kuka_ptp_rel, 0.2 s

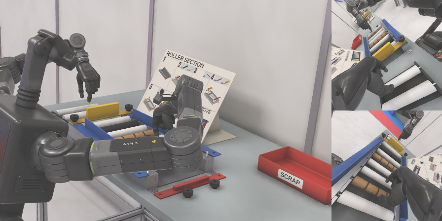R joints 119 45 -85 95 123 -74 -36, 508 -117 929, 0 0 -100, 5 100 0, 26, tips 15 19 124, 15 75 125, 6 43 74, -10 40 66, -22 39 59. L joints 119 66 -87 73 129 -99 -74, 507 389 916, 0 -1 -100, 1 100 -1, 26, tips 15 -18 124, 15 -76 125, 7 -44 74, -10 -41 66, -21 -39 59. Torso joints 125. Base. Camera -509 -1389 1598, 59 73 -33, 79 -61 6

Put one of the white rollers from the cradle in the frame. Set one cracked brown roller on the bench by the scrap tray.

R: PTP_REL {A1 -1.91, A2 0.44, A3 -0.12, A4 1.14, A5 -0.97, A6 1.09, A7 -1.31}
R: GRIP(25.6)
L: PTP_REL {A1 -2.73, A2 0.97, A3 0.06, A4 1.41, A5 -0.52, A6 2.33, A7 -1.33}
L: GRIP(26.2)
